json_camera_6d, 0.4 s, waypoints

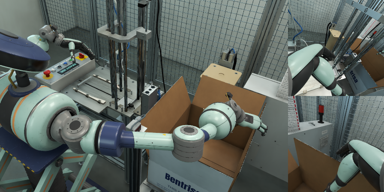R 478 140 1139, 22 47 85, 94 11 -31, 96, tips 15 -12 123, 21 105 125, 4 106 125, -13 107 122. L -307 -192 1272, 52 85 -12, -68 31 -67, 96, tips 15 12 123, 21 -106 124, 4 -106 125, -12 -107 121. Camera 1206, 3 -78 -63
{"right": {"position": [0.478, 0.140, 1.139], "rotation": [0.239, -0.875, 0.421, 0.945, 0.109, -0.309], "gripper": 0.096, "thumb": [0.015, -0.012, 0.123], "index": [0.021, 0.105, 0.125], "middle": [0.004, 0.106, 0.125], "ring": [-0.013, 0.107, 0.122]}, "left": {"position": [-0.307, -0.192, 1.272], "rotation": [0.528, -0.426, -0.735, -0.675, 0.314, -0.668], "gripper": 0.096, "thumb": [0.015, 0.012, 0.123], "index": [0.021, -0.106, 0.124], "middle": [0.004, -0.106, 0.125], "ring": [-0.012, -0.107, 0.121]}}

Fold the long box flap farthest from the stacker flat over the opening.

{"right": {"position": [0.434, 0.150, 1.194], "rotation": [0.314, -0.864, 0.392, 0.920, 0.176, -0.350], "gripper": 0.096, "thumb": [0.015, -0.012, 0.123], "index": [0.021, 0.106, 0.124], "middle": [0.004, 0.107, 0.126], "ring": [-0.013, 0.107, 0.122]}, "left": {"position": [-0.306, -0.192, 1.272], "rotation": [0.534, -0.423, -0.732, -0.669, 0.318, -0.671], "gripper": 0.096, "thumb": [0.016, 0.012, 0.123], "index": [0.021, -0.105, 0.124], "middle": [0.004, -0.107, 0.125], "ring": [-0.012, -0.107, 0.121]}}
